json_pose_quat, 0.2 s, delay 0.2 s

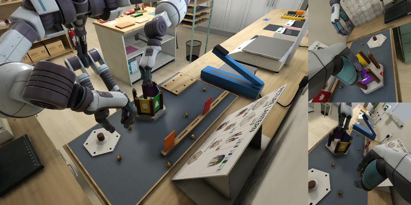R 793 -284 196, 0 0 -100, 16 99 0, 26, tips 21 34 154, 30 81 155, 6 81 154. L 632 -1 146, 7 -8 -99, -53 84 -10, 0, tips 22 -46 152, 31 -63 154, 6 -63 154. Base. Camera 1161 -437 610, -57 49 -66, 70 71 -7
{"right": {"position": [0.793, -0.284, 0.196], "rotation": [0.001, 0.081, 0.997, -0.001], "gripper": 0.026, "thumb": [0.021, 0.034, 0.154], "index": [0.030, 0.081, 0.155], "middle": [0.006, 0.081, 0.154]}, "left": {"position": [0.632, -0.001, 0.146], "rotation": [0.022, -0.277, 0.959, -0.047], "gripper": 0.000, "thumb": [0.022, -0.046, 0.152], "index": [0.031, -0.063, 0.154], "middle": [0.006, -0.063, 0.154]}, "base": [0.000, 0.000, 0.000]}

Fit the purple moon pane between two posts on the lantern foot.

{"right": {"thumb": [0.021, 0.035, 0.154]}, "left": {"position": [0.632, -0.001, 0.135], "thumb": [0.024, -0.066, 0.145], "index": [0.029, -0.051, 0.149], "middle": [0.007, -0.056, 0.150]}}
